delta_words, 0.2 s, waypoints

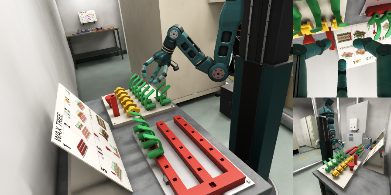R -24 339 883, -60 66 -45, 0 -56 -83, 48, tips 0 -32 153, 28 16 152, -28 16 152. Base. Camera 1369, -6 44 90, 99 13 0

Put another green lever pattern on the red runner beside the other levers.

R right 35 down 8 away 36 tipaway 13 ccw 10 tipright 4 open 1t500499500i500500500m500500500 B500500500
